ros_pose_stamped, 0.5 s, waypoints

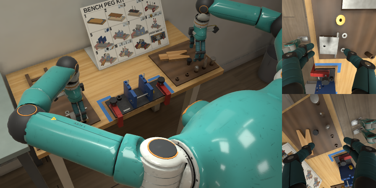R 514 -308 142, 0 0 -100, -93 38 0, 76, tips 0 -47 146, 12 46 147, -12 46 147. L 531 269 76, 1 1 -100, 100 -7 1, 78, tips 0 48 146, 12 -47 147, -12 -47 147. Base. Camera -147 424 934, 54 -37 -75, -53 -85 3
right_pose: {position: {x: 0.5145, y: -0.3076, z: 0.1422}, orientation: {x: 0.558, y: -0.830, z: 0.001, w: 0.003}}
right_gripper: {position: 0.0761}
right_thumb: {thumb_x: 0.0000, thumb_y: -0.0473, thumb_z: 0.1458}
right_index: {index_x: 0.0115, index_y: 0.0459, index_z: 0.1466}
right_middle: {middle_x: -0.0115, middle_y: 0.0458, middle_z: 0.1469}
left_pose: {position: {x: 0.5307, y: 0.2689, z: 0.0757}, orientation: {x: -0.730, y: -0.683, z: -0.006, w: 0.002}}
left_gripper: {position: 0.0780}
left_thumb: {thumb_x: 0.0000, thumb_y: 0.0482, thumb_z: 0.1456}
left_index: {index_x: 0.0115, index_y: -0.0469, index_z: 0.1468}
left_middle: {middle_x: -0.0115, middle_y: -0.0469, middle_z: 0.1468}
base: {forward: 0.0000, left: 0.0000, turn_left: 0.000}

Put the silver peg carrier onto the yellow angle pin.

right_pose: {position: {x: 0.5146, y: -0.3075, z: 0.1418}, orientation: {x: 0.558, y: -0.830, z: 0.001, w: 0.003}}
right_gripper: {position: 0.0766}
right_thumb: {thumb_x: 0.0000, thumb_y: -0.0469, thumb_z: 0.1458}
right_index: {index_x: 0.0115, index_y: 0.0462, index_z: 0.1466}
left_pose: {position: {x: 0.5311, y: 0.2686, z: 0.0366}, orientation: {x: -0.729, y: -0.684, z: -0.002, w: 0.000}}
left_gripper: {position: 0.0793}
left_thumb: {thumb_x: 0.0000, thumb_y: 0.0486, thumb_z: 0.1461}
left_index: {index_x: 0.0115, index_y: -0.0473, index_z: 0.1468}
left_middle: {middle_x: -0.0115, middle_y: -0.0474, middle_z: 0.1467}
base: {forward: 0.0001, left: 0.0000, turn_left: 0.000}
